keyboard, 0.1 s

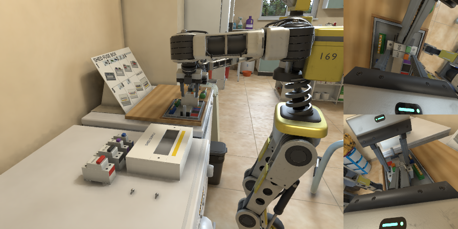R 92 326 1091, -39 36 -85, -91 -1 41, 3. L 83 339 1043, 6 97 25, 97 0 -23, 56. Base. Camera 1277, 0 39 92, 100 1 0

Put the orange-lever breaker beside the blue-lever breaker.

R> z4 L> f1
